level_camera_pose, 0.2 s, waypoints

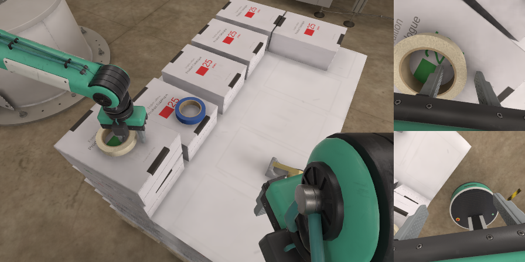R 102 337 42, 0 100 0, 29 0 -96, 110. L -195 593 381, 0 100 0, 100 0 -8, 52. Camera 1434, -1 83 56, 100 1 0
R526584261500600500529500404110 L451648345500600500600500492052

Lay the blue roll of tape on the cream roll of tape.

L456633351500600500600500492052
